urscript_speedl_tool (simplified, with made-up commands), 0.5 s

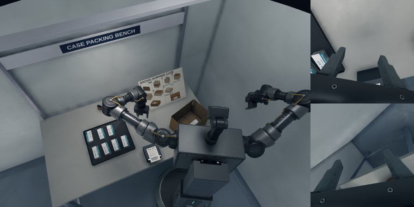R 733 1351 911, 4 93 37, -9 37 -92, 80. L -75 1458 847, 5 100 -6, 99 -6 -13, 64. Base. Camera 1649, 1 83 55, 100 -2 0

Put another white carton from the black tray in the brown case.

right: speedl(in_tool([0.000, 0.000, 0.000, 0.00, 0.00, 0.00]), a=5)
right: rq_move(70)
left: speedl(in_tool([-0.034, -0.229, 0.033, 0.03, 0.04, -0.38]), a=5)
left: rq_move(106)
set_base([0.000, 0.000, 0.000])
